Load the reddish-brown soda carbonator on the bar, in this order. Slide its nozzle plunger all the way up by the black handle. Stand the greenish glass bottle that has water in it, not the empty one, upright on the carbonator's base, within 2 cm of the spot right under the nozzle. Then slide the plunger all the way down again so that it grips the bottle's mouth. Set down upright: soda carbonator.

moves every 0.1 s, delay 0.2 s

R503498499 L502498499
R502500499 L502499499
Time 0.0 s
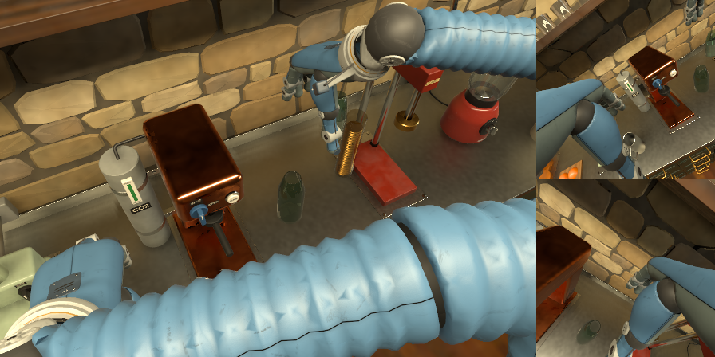C553 R523650402500600500456500590154t526483696i537667699m507668700r478668694e648592354 L447646294500600500544500410154t526517696i537333698m507332700r478331694e560562275

R502504499e491513500 L502503499e493509504
R502511499e491519500 L502510499e494515504
R502518499e492527500 L502518500e494523503
R502525499e492532500 L502524500e494528503
R502531499e493535501 L502530500e493531504
R503532499e493535501 L502531499e493532505
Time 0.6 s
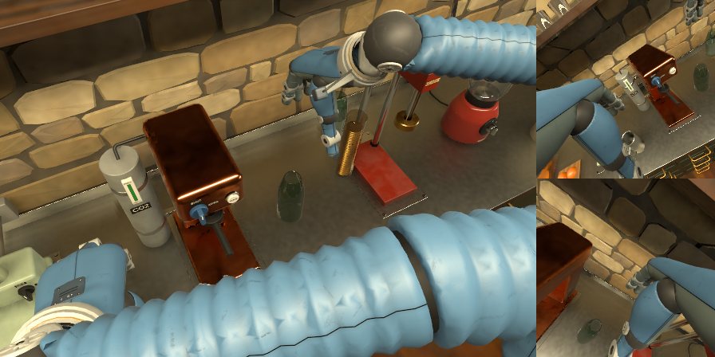C553 R523655402501600500456500590154t526483696i537667699m507668700r478668694e648597355 L447651294500600500544500410154t526517696i537333698m507332700r478331694e559567275

R503530500e493535501 L502530499e493532504
R502527500e493535500 L502527499e494532504
R502526500e492535500 L502526499e494532503
R502527499e492535500 L502527499e494532504
R502527499e492535499 L502526499e494532504
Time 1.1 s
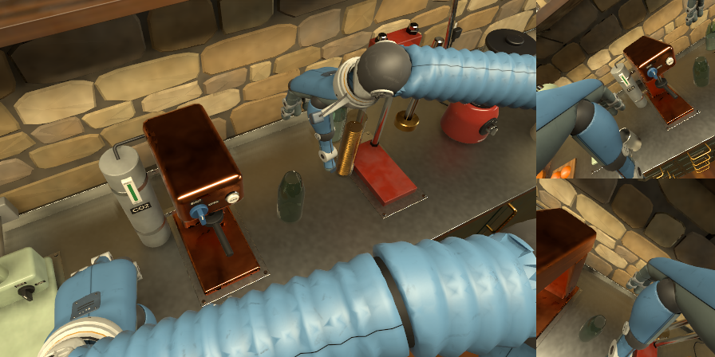C553 R523668402501600500456500590154t526483696i537667699m507668700r478668694e648609355 L447663294500600500544500410154t526517696i537333698m507332700r478331694e559578276

R502527499e492535499 L501527499e494532504
R502526499e492535499 L501525499e494532503
R502526499e492535499 L502526500e494532503
R502526499e492535500 L502526500e494532503
R502527499e492535500 L502526500e494532503
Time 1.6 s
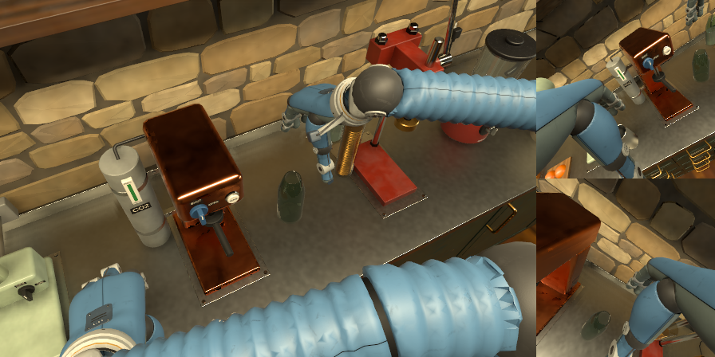C553 R523679402501600500456500590154t526483696i537667699m507668700r478668694e648620355 L447674294500600500544500410154t526517696i537333698m507332700r478331694e559589276

R502527499e492535500 L502526499e494532503
R502527499e493535500 L502526499e494532503
R502526499e493535500 L502526499e494532503
R502526499e493535500 L502526499e494532503
R502526500e493535500 L502526499e494532503
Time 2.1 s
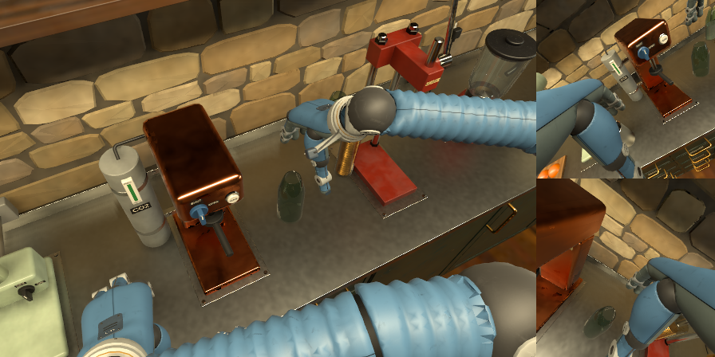C553 R523690402500600500456500590154t526483696i537667699m507668700r478668694e648631355 L447685294500600500544500410154t526517696i537333698m507332700r478331694e559600276

R502525500e492534499 L502524499e495532503
R502521500e492533498 L501520500e495531502
R502514499e492526498 L501513500e495524502
hold
L502501499
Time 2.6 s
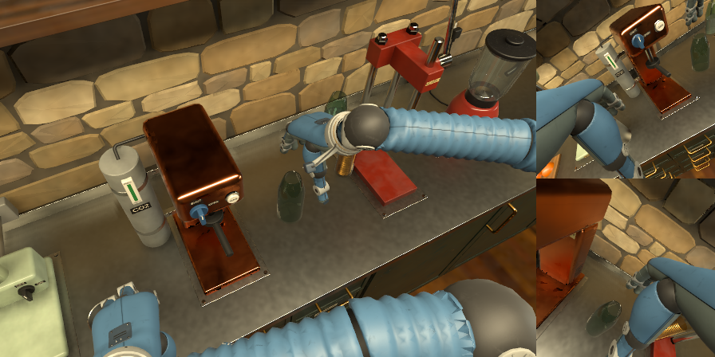C553 R523700402500600500456500590154t526483696i537667699m507668700r478668694e648642354 L447695294500600500544500410154t526517696i537333698m507332700r478331694e559611275

hold
hold
hold
hold
hold
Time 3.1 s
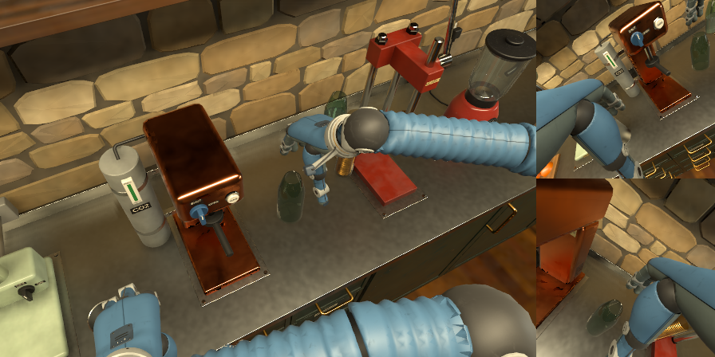C553 R523700402501600500456500590154t526483696i537667699m507668700r478668694e648643354 L447696294500600500544500410154t526517696i537333698m507332700r478331694e559612275

R512493498 L504499501504501501500t500495501i500505501m500506500r500506500
R524487497 L506500504509503501500t500489502i500512501m500512500r500512500
R542480494 L510501507515505502500t500489501i500512501m500512500r500512500
R556476490 L512501509520507503500t500487500i500512500m500512500r500512500
R566478485 L514502510523508503500t500489500i500511500m500512500r500512500
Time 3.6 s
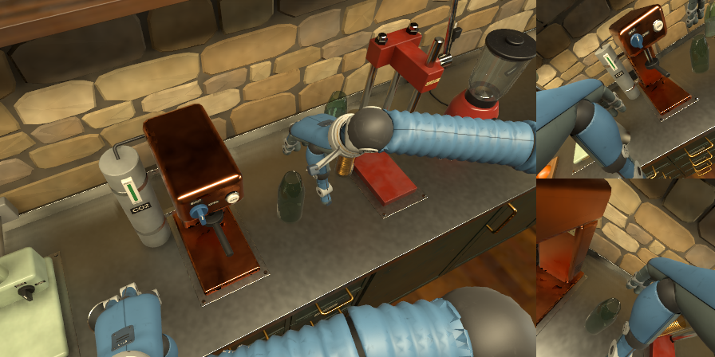C553 R528698401500600501456500590154t526483696i537667698m507668700r478668694e654640356 L448696296500600507541507409138t527507698i537345700m507343700r478342694e559610272

R571482482 L514503511524508503500t500488500i500511500m500512500r500512500
R573487478 L514504512525508502500t500487500i500511500m500512500r500512500e472494478
R574492477 L513505513525508502500t500488500i500511500m500512500r500512500e467500487
R575496476 L513506513525508502500t500489500i500511500m500512500r500512500e463508500
R575499476 L512506513524508502500t500490500i500511500m500512500r500512500e459509497
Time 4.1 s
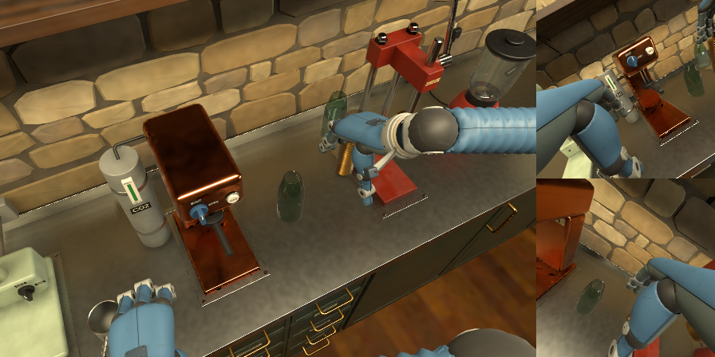C553 R554691394498600502456497590154t526483696i537667698m507668700r478668694e682630359 L453697302498593538531537412100t527488698i537362700m507362700r478361694e553605260

R576500476 L512506512524508502500t500490500i500512500m500512500r500512500e454508490
R576500478 L512506512524509502500t500490500i500512500m500512500r500512500e450507480
R577500481 L512506512525509502500t500491500i500512500m500512500r500512500e446508475
R577501484 L513507513525509502500t500491500i500506500m500505500r500505500e443511473
R578501488 L512507514525508502500t500491500i500506500m500505500r500505500
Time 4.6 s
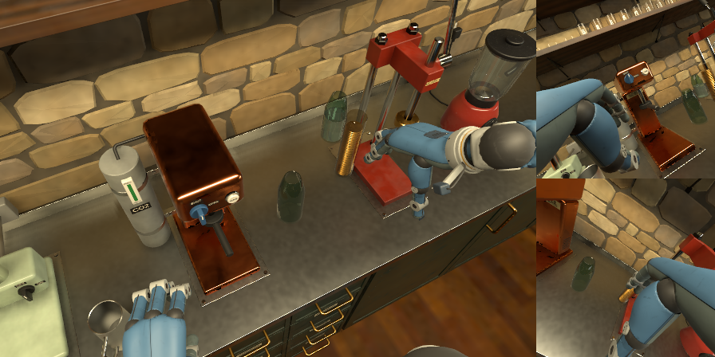C553 R582692385498600502456497590154t526483696i537667698m507668700r478668694e710628359 L457699309501575566519564426066t527473698i537381700m507381700r478380694e538606255

R578501491 L513507515524509502500t500500499i500503500m500501500r500503500e437518467
R578501494 L513507516524509502500t500494499i500508499m500505499e435524468
R577502497 L512507517524509502500t500501500i500501500m499500500
R571502498 L512508517525509502500t500491499i500504499m500502499r500501500e434537474
R563503500 L512509518525509502500t500499500i500498500m500501500e432542467
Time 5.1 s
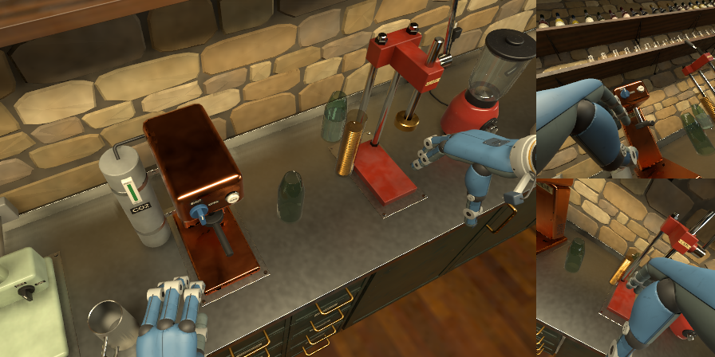C553 R612693381498600502456498590154t526483696i537667698m507668700r478668694e739635356 L462701316508550586509586449051t527465697i537389699m507387699r478386694e515613243

R550503501 L512508519525509502500t500497500i500501500e432548462
R537502501 L512508519524508502500t500492499i500504499m500503500e434553465
R523500500 L512507521524508502500t500499500i501500500m500499500e436561465
R512499500 L513508525523508502500t500502501i500497501m500499501e438569464
L514506535520507501500e443572463
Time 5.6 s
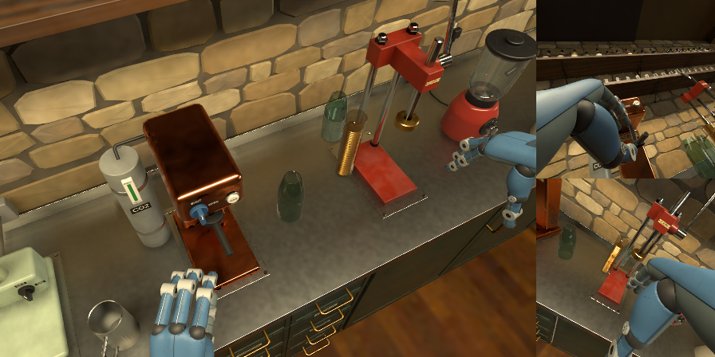C553 R631694381499600501456499590154t526483696i537667698m507668700r478668694e757644353 L467703325518520596502598480042t527458697i537392699m507389699r478387694e489631230

L515504545515505501500e451571467
L515500549509503501500t500501500e465557479
L514498547e479537498
L512497539
L510497531
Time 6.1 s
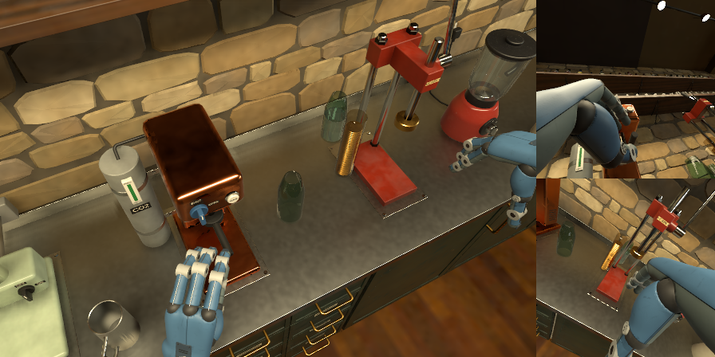C553 R632694381500600500456500590154t526483696i537667698m507668700r478668694e757644353 L473704342525499597501600501050t527463698i537387700m507387700r478387694e471655219

L508499520
L505499510
hold
hold
hold
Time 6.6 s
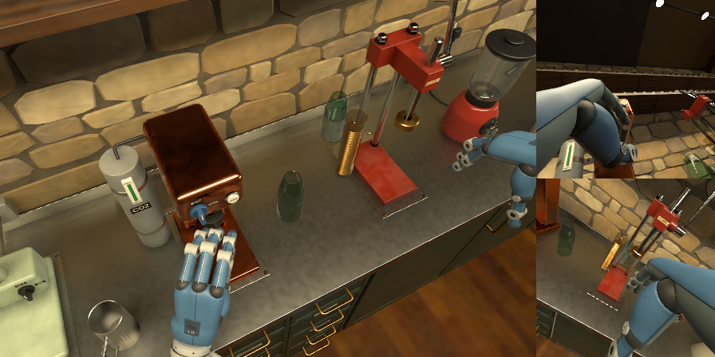C553 R632694381501600500456500590154t526483696i537667698m507668700r478668694e756643353 L475704350524499597500600501050t527463698i537387700m507387700r478387694e471657223

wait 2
R503499499 L503498500
R503498499 L503497500
hold
L503497499
hold
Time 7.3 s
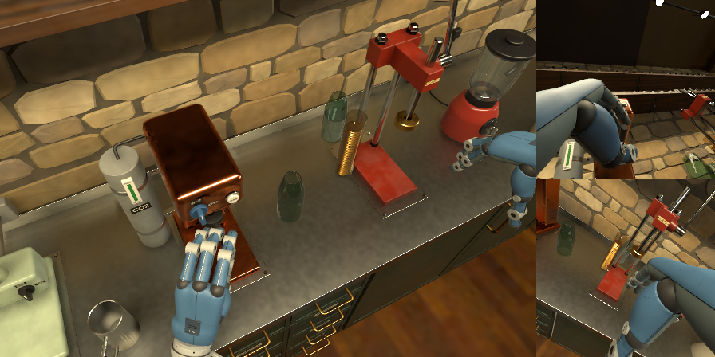C553 R632694381501600500456500590154t526483696i537667698m507668700r478668694e757643353 L475704350524500597500600500050t527463698i537387700m507387700r478387694e471656223

R502499500
hold
hold
Lt500495500i500507500m500506500r500505500
hold
Li500507499m500506499r500505500
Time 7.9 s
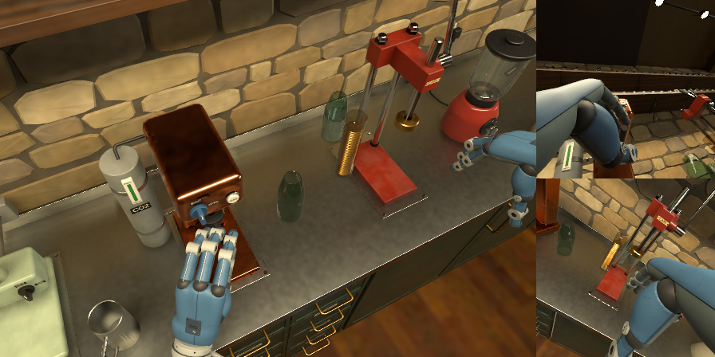C553 R632694381501600500456500590154t526483696i537667698m507668700r478668694e757643353 L476704350524500597500600500048t527462698i537389700m507388700r478388694e471656223

Lt500496500i500507499m500506499r500505500
Lt500496500i500506500m500505500r500505500
Lm500504500r500505500
Lt500496500i500504500m500504500r500505500
Lt500496500i500506500m500505500r500505500
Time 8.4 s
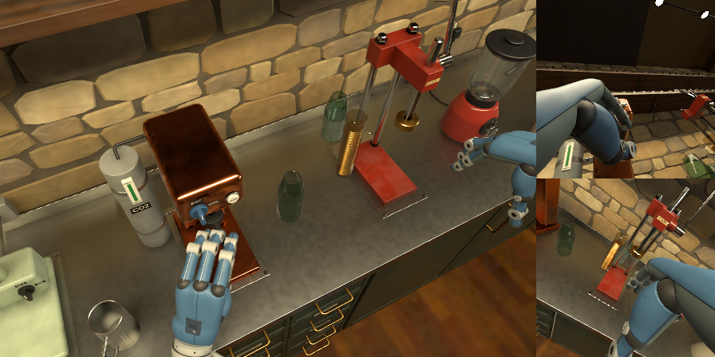C553 R632694381501600500456500590154t526483696i537667698m507668700r478668694e757643353 L476704350524500597500600500031t527455698i537400700m507397700r478396694e471656223

Lt500496500m500505500r500505500
Lt499495500i500505500m500505500r500505500
Lt499495500i500506500m500505500r500505500
Lt500495500i500506500m500505500r500505500
Lt500495500i500506500m500499500r500505500
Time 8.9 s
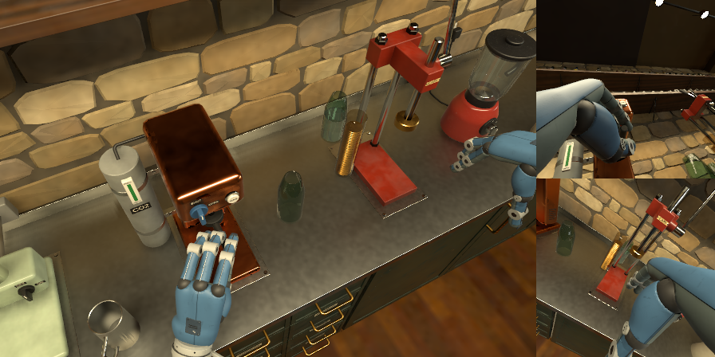C553 R632694381501600500456500590154t526483696i537667698m507668700r478668694e757643353 L476704350524500597500600500017t526449698i537407700m507404700r478404694e471656223

Lt500495500i500506500m500499500r500505500
Lt500495500i500505500r500505500
Lt500495500r500505500
L502495500t500498499i500503499m500502499r500505500
L502489499t501491497i500507497m500504498
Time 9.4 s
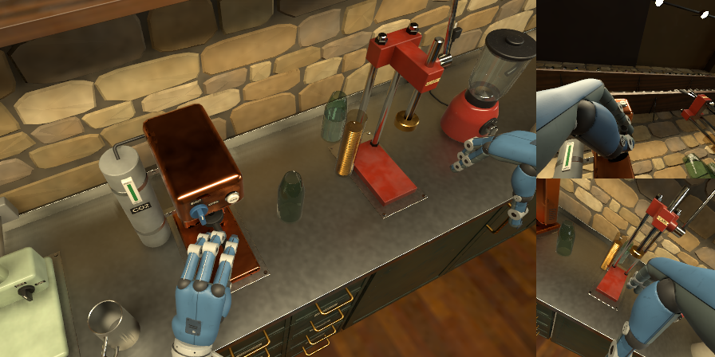C553 R632694381501600500456500590154t526483696i537667698m507668700r478668694e757643353 L476704350524500597500600500008t527443698i537414701m507404700r478412694e471656223

L502482499t501484495i500511496m500506498
L502476498t502477492i499511496m500506498
L502471498t502476491
L502471498t502475491i499510496m501505498r500501500
L501472498t502476492
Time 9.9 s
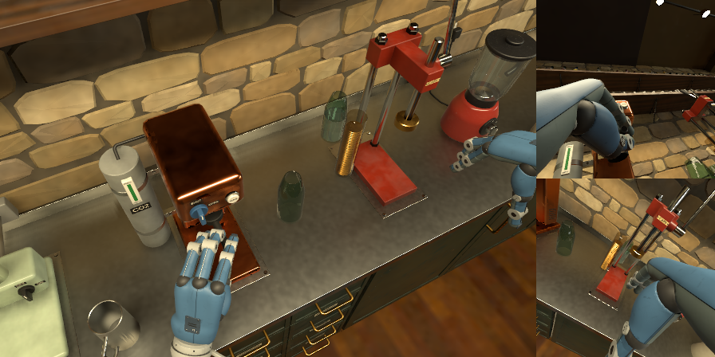C553 R632694381501600500456500590154t526483696i537667698m507668700r478668694e757643353 L476699350524500597500600499003t527442698i536419699m507407699r478415694e473652221

L501474498
L501477498
hold
L501489498
hold
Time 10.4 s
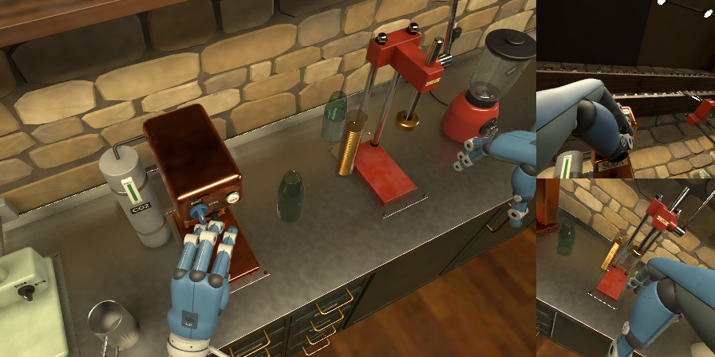C553 R632694381501600500456500590154t526483696i537667698m507668700r478668694e757643353 L476691350524501597500600499003t527442698i537420699m507407699r478416694e475647218

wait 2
L501496496t501485495i500505498m500503499
L500498493t500497499i500501500m500501500
L498499483t500501500i500499500m500499500r500499500
L495499471t500502500i500497500m500497500r500497500
L492500460t500502500i500495501m500496500r500495500
L491499456t500503499i500495498m500493500r500491500
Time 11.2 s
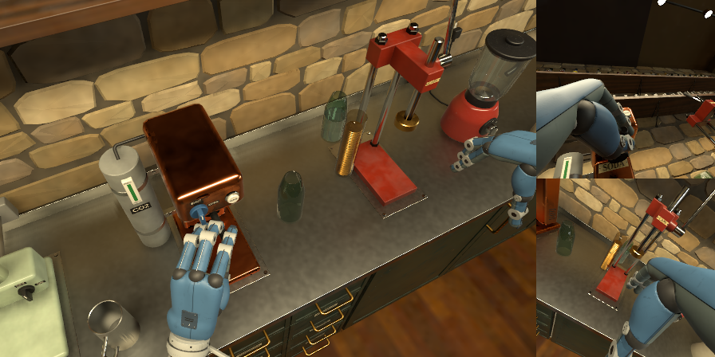C553 R633694381501600500456500590154t526483696i537667698m507668700r478668694e757643353 L476691348524500597500600500008t527446699i537417699m507407699r478416694e475647216

L498501462500501499500t500512499i499484498m500486500r500481500
L510503474499501497500t500520499i499473497m500480500r500475500
L530505491498502495500t500525500i500471501m500474501r500472500e502499495
L547507503496502493500t500525500i500472501m500482501r500472500e502497502
R503499500 L560509514494503491500t500525500i501474501m500475500r500480501
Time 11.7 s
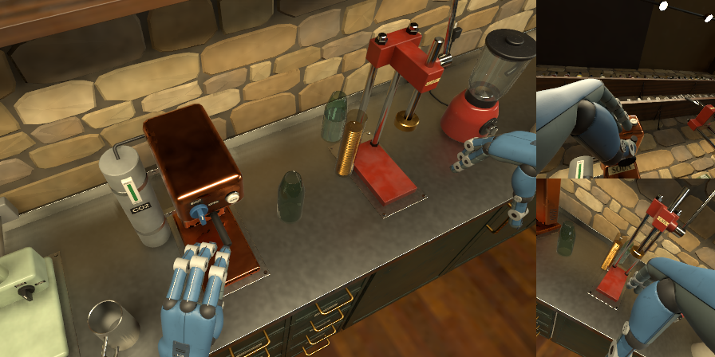C553 R632694381501600500456500590154t526483696i537667698m507668700r478668694e757643353 L474692334524500597502600500048t527463698i536391698m507388699r478391694e477645207

L566509521493503490500t500521500i500476500m500475500r500476500
L565508530492503489500t500514500m500482500
L563507537492503488500i500493500m500494500
L559504545491504488500
L555503550490504488500r500499500
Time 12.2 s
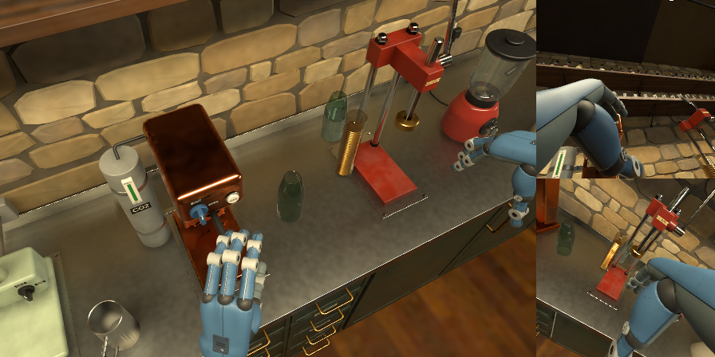C553 R633694381501600500456500590154t526483696i537667698m507668700r478668694e757643353 L497695341526504596515599492115t527495698i537355699m507353700r478355694e478644213

L549501554489504488500
L544499558489503488500
L538498562488503487500
L532496565488502486500
L526495568487502486500
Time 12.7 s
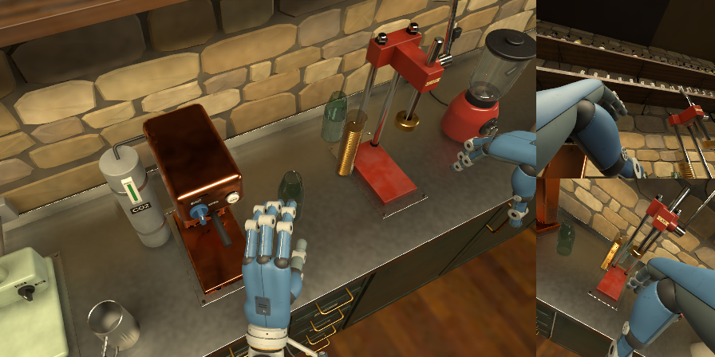C553 R633694381501600500456500590154t526483696i537667698m507668700r478668694e756643353 L517697362532511594531592478117t527497698i537354700m507354700r478354694e481641231

L522493569487501486500
L517493571487500486500
L514492572487500486500
L511492573487499485500
L509492573487498485500
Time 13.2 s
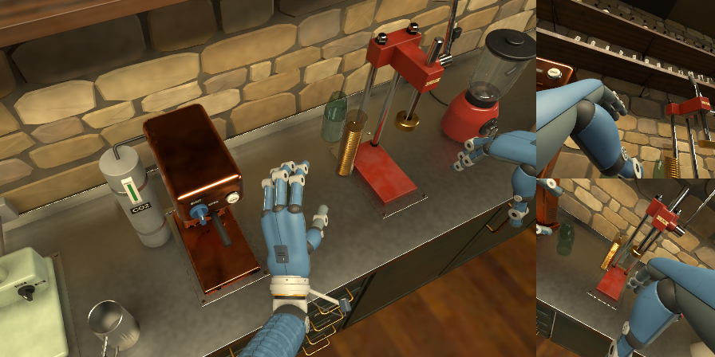C553 R633694381501600500456500590154t526483696i537667698m507668700r478668694e757643353 L527696389538521590547579461116t527496698i537354700m507354700r478354694e489636248

L507493572487498486500
L506493572487497486500
L504494572487497487500
L503496572487497487500
L502497572488497487500
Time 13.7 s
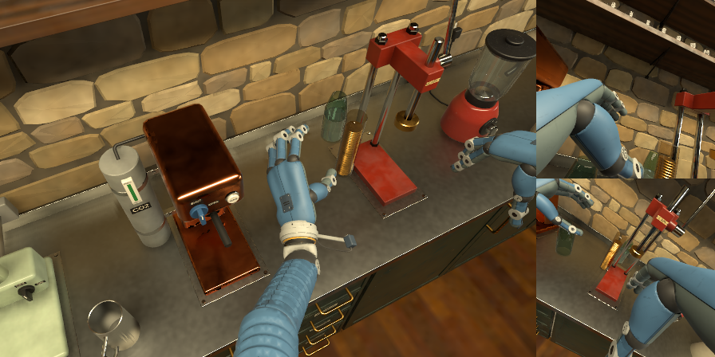C553 R633694381501600500456500590154t526483696i537667698m507668700r478668694e757643353 L531695418544529585561560448116t527496698i537354700m507354700r478354694e499635263

L502500572488496487500
L502501571489496487500
L503504570490496488500
L504505566492496489500
L505507560493496490500
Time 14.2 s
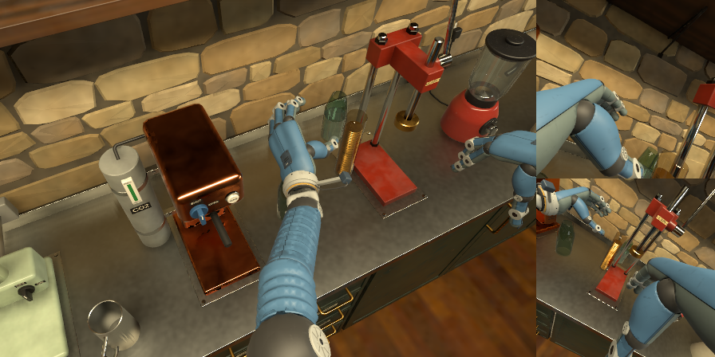C553 R633694381501600500456500590154t526483696i537667698m507668700r478668694e757643353 L533696446550536579570537439116t527496698i537354700m507354700r478354694e508639280

L506507548495496492500
L506507535497496494500
L504504520499496496500
hold
hold
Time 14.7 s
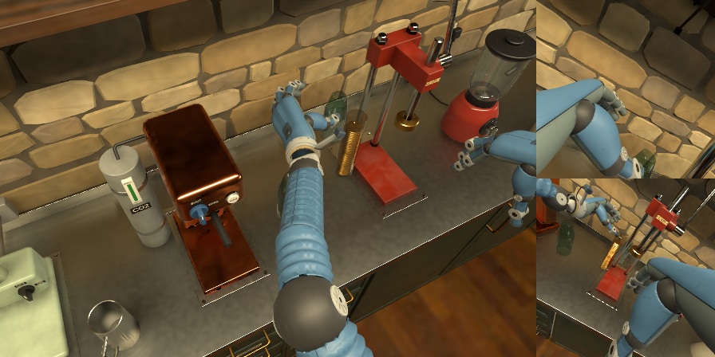C553 R633694381501600500456500590154t526483696i537667698m507668700r478668694e757643353 L536700467553538575574522436116t527496698i537354700m507354700r478354694e517648294

hold
L499498499
hold
hold
hold
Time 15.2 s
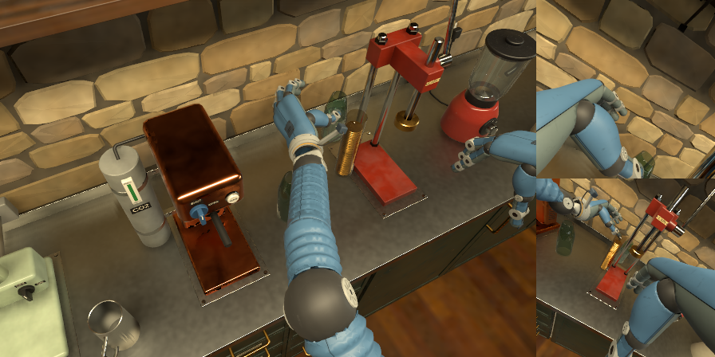C553 R633694381500600500456500590154t526483696i537667698m507668700r478668694e757643353 L536700469552537577576521438116t527496698i537354700m507354700r478354694e519647295

hold
L497497497
L496497497
hold
hold
hold
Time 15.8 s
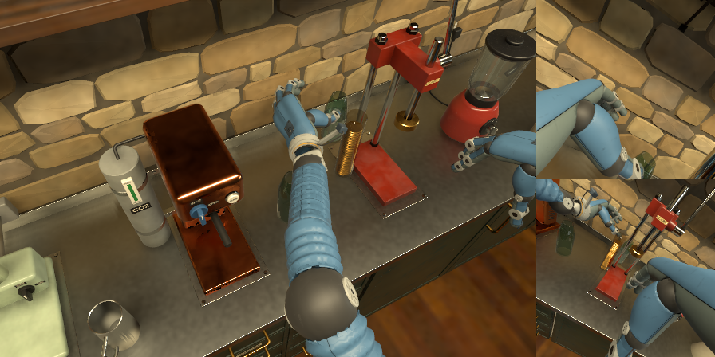C553 R633694381500600500456500590154t526483696i537667698m507668700r478668694e757643353 L535700469552537577576521439116t527496698i537354700m507354700r478354694e519647295

hold
L500499500499500497500t500497500i500503500m500503500r500503500
L501499504499500493500t500495500m500501499
L501500510498501487500t500497500m500502500r500502500
L502501518497501483500t500494500i500503500m500502500
L507505527496504482500t500501500i500501500m500501500
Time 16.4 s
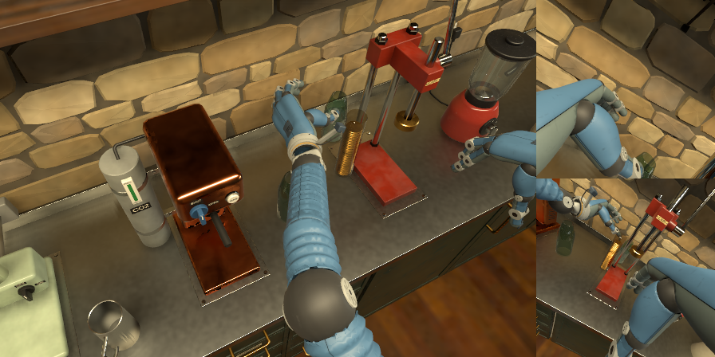C553 R633694381500600500456500590154t526483696i537667698m507668700r478668694e757643353 L536700470553536577577518438111t527493698i537357700m507356699r478356694e518649296

L513508534496505485500t500501500
L522515534496505490500i500499500
L530522530497502494500
L536529524498500497500
L539533520
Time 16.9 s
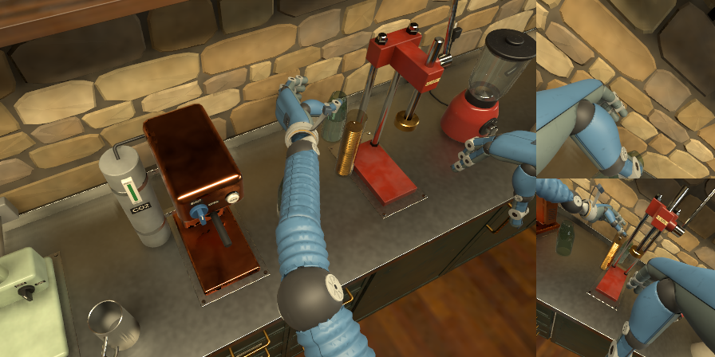C553 R633694381500600500456500590154t526483696i537667698m507668700r478668694e757643353 L541703481565530570574498433110t527493698i537358700m507357699r478356694e519665305

L536537518501499499500
L532540517503499499500
L527542514504500499500
L523542511505500498500
L518539509505501498500
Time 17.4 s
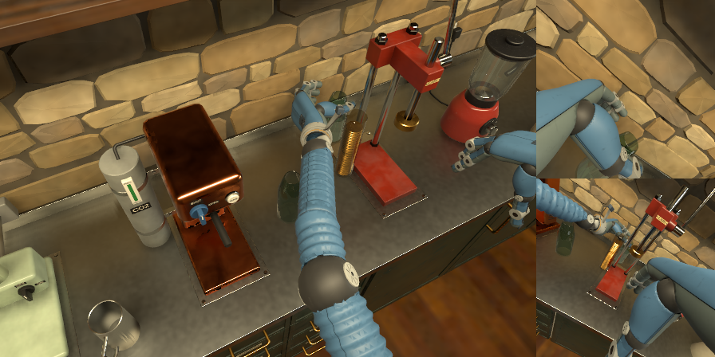C553 R633694381500600500456500590154t526483696i537667698m507668700r478668694e757643353 L555717490566529569573496432110t527493698i537357700m507357699r478356694e528677314

L516536507505501498500
L513532507505502498500
L510529506505501497500
L507526504505501497500
L504522502505501497500
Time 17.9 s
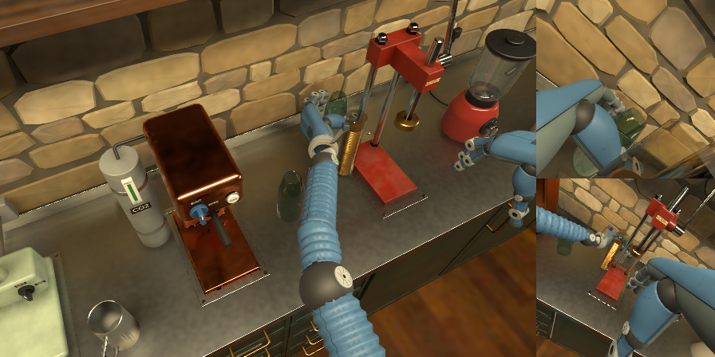C553 R633694381500600500456500590154t526483696i537667698m507668700r478668694e757643353 L562732494568524569572499430110t527493698i537357700m507357699r478356694e529697319

L502515500
hold
hold
hold
hold
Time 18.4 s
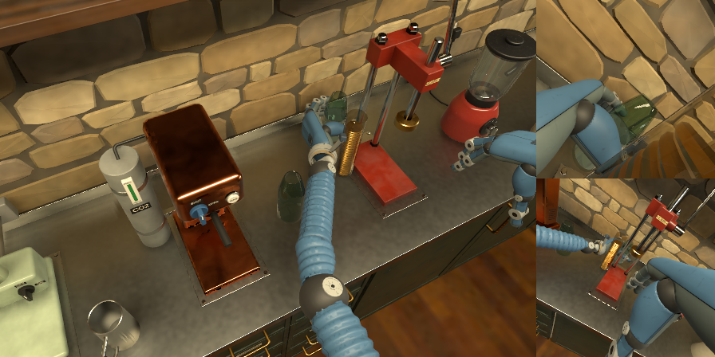C553 R633694381500600500456500590154t526483696i537667698m507668700r478668694e757643353 L563739496570520569571500429110t527493698i537357700m507357699r478356694e530712319

L502496496
Lt500496500i500505500m500504500r500504500
Lt500495500m500505500
Lt500495500i500505500m500505500r500505500
Lt500495500i500505500m500505500r500505500
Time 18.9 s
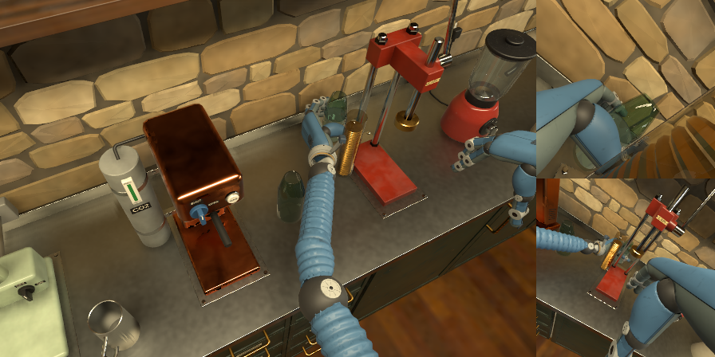C553 R633694381500600500456500590154t526483696i537667698m507668700r478668694e757643353 L564740496569519570571500429106t527491698i537360700m507359699r478358694e529712319

Lt500496500i500505500m500505500r500505500
Lt500496500i500505500m500505500r500505500
Lt500496500i500505500m500505500r500505500
Lt500496500i500505500m500505500r500505500
Lt500496500i500505500m500505500r500505500
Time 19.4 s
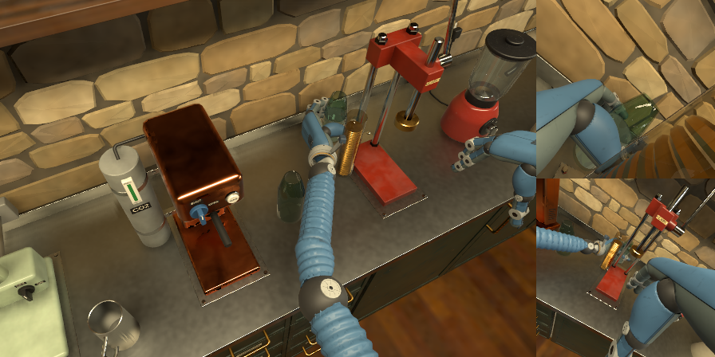C553 R633694381500600500456500590154t526483696i537667698m507668700r478668694e757643353 L564739496569519570571500429092t527485698i537368700m507367699r478366694e529712319

Lt499496500i500505500m500505500r500505500
Lt499496500i500505500m500505500r500505500
Lt500496500i500505500m500505500r500505500
Lt500496500i500505500m499505500r500505500
Lt500496500i500505500m499505500r500505500
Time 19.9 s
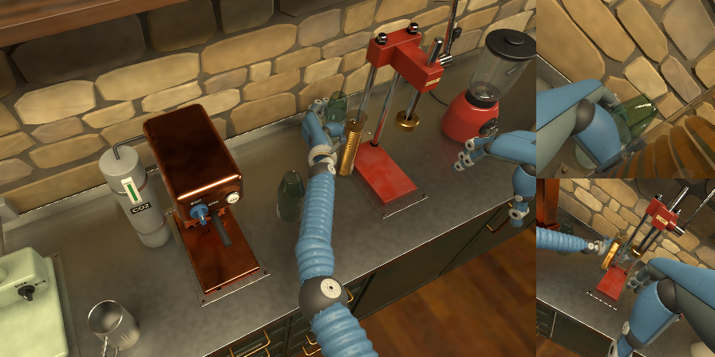C553 R633694381500600500456500590154t526483696i537667698m507668700r478668694e757643353 L564739496569519570571500429078t526479698i537375700m508375699r478374694e529712319

Lt500496500i500505500m500505500r500505500
Lt500496500i500505500m500505500r500505500
Lt500496500i500505500m500505500r500505500
Lt500495500i500505500m500505500r500505500
Lt500495500i500505500m500505500r500505500
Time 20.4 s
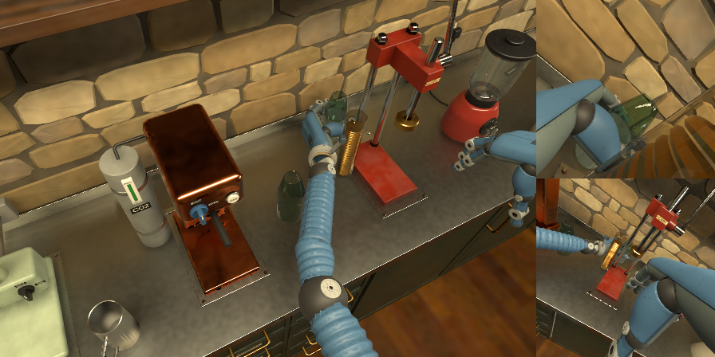C553 R633694381500600500456500590154t526483696i537667698m507668700r478668694e757643353 L564739496569519570571500429064t527473698i537383700m507383699r478381694e529712319

Lt500495500i500505500m500505500r500505500
Lt500495500i500505500m500505500r500505500
Lt500495500i500505500m500505500r500505500
Lt499500500i500505500m500505500r500505500
Lt500501500i500505500m500505500r500501500
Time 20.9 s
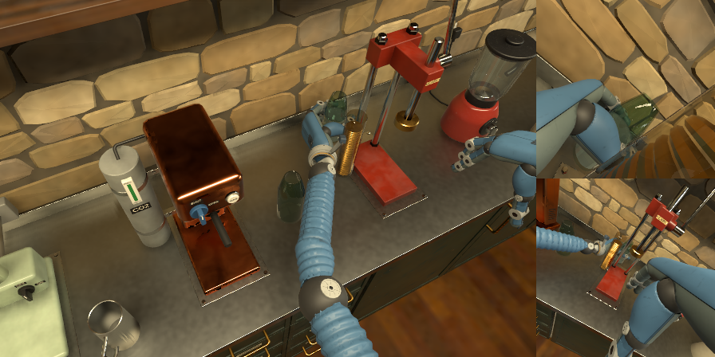C553 R633694381500600500456500590154t526483696i537667698m507668700r478668694e757643353 L564739496569519570571500429049t527466698i537391700m507390699r478389694e529712319

L501494496i501500500m500505500
L499488496500499500500m500505500
L497480495500497500500i500499500m500505500
L493473495500496500500m500505500
L489470494499495501500t500493499i500503499m500500499r500502499
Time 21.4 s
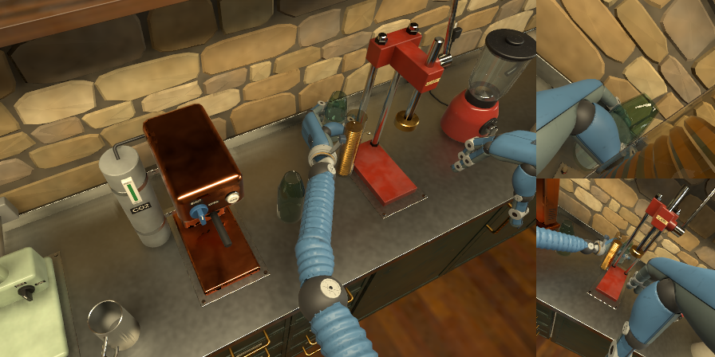C553 R633694381500600500456500590154t526483696i537667698m507668700r478668694e757643353 L564739496569519570571500430045t526467698i537393700m507398700r478390694e529710319

L486472494498495501500t501483497i500508498m500501498r500503499
L486476495498495501500t502475495i500512497m500503498r500503499
L489483496t503478495i499511497m500506498r500504499
Lt503484497i499510498m501508498r500505499
L498493497t503488498i500508498r500505499
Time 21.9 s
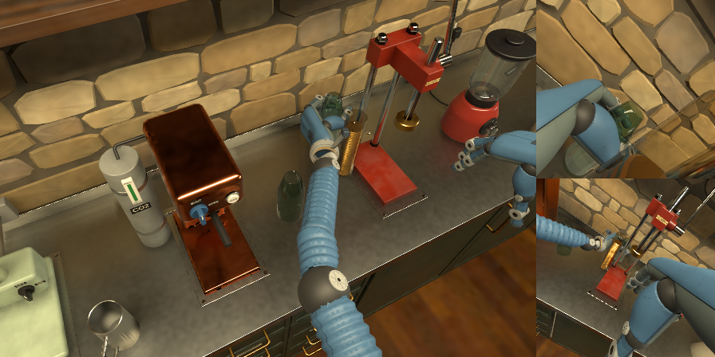C553 R633694381500600500456500590154t526483696i537667698m507668700r478668694e757643353 L559730495564519574576499435029t525455696i537399698m507401698r478391694e528695318

Lt502491499i500506499m500503500r500507498
Lt502489498i500507499
L499496497t502488498m500502500r501507498
Lt501490498i500505499r501505499
Lt501496499i500502499m501500500r500501500
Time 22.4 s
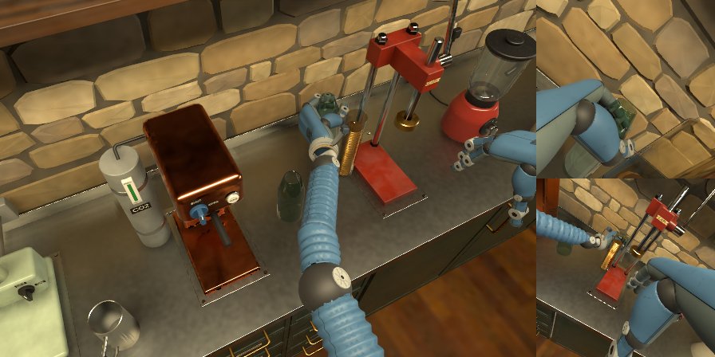C553 R633694381500600500456500590154t526483696i537667698m507668700r478668694e757643353 L558728495564519575576499435019t526451696i536405697m507407697r478393693e528693318

Lt500500499i500499500m500498500r500499500
Lt501501500i500497500m500497500r500497500
Lt501502500i500496500m499495500r500496500
Lt501503500i500495500m500495500r500495500
Lt500516501i500484501m500479501r500489500
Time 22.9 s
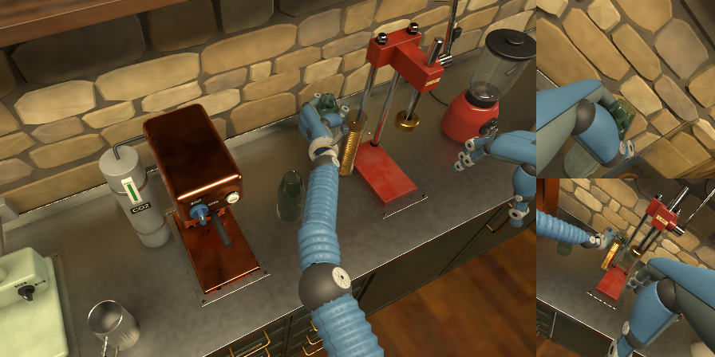C553 R633694381500600500456500590154t526483696i537667698m507668700r478668694e757643353 L558727495564519575576499435023t526453696i536403697m508405697r478391693e528693318

L500500498t500529501i500476502m500468501r500484500
Lt501534500i500473502m500465501r500477500
Lt501537498i500473501m500479501r500477500
L500498497t500518501i500481501m500487501r500486500
Lt499501501
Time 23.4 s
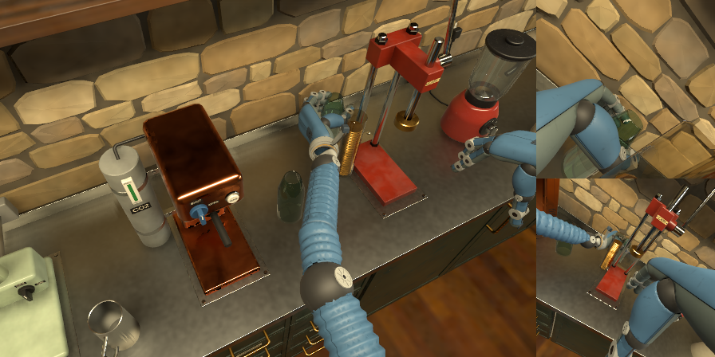C553 R633694381500600500456500590154t526483696i537667698m507668700r478668694e757643353 L558728495563520575576499435089t527486697i537374699m507368699r478368694e529693318

Lt499491502
Lt500492501
Lt500497500m500499500
hold
hold
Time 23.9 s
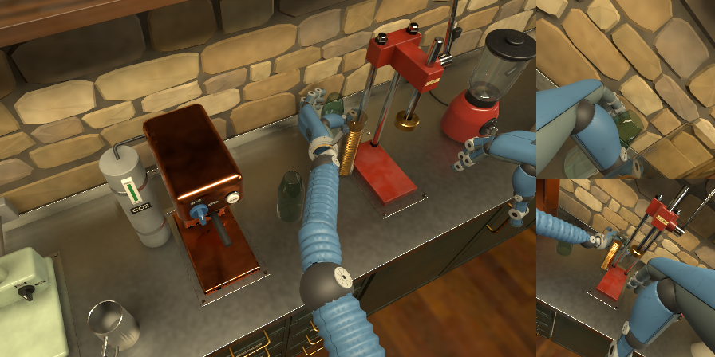C553 R633694381500600500456500590154t526483696i537667698m507668700r478668694e757643353 L558728495563520575576499435106t526492698i537359700m507360700r478358694e529693318

hold
hold
hold
L501497497
L502497497
